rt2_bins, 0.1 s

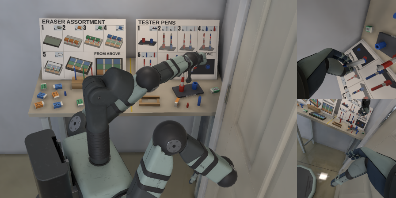R 373 -77 110, -34 24 -91, 65 76 -4, 81, tips 13 -10 103, 18 89 104, 3 89 105, -11 90 102. L 668 412 183, 9 78 -61, -99 11 0, 6, tips 11 -30 104, 21 -49 106, 5 -49 105, -9 -35 49. Base. Camera -169 -718 1158, 36 66 -66, 89 -44 4

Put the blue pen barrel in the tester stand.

0 128 128 128 128 128 128 0 128 128 128 128 128 128 128 128 128 128 128 128 134 128 115 138 127 131 255 128 128 128 128 128 128 128 128 128 128 128 128 128 128 128
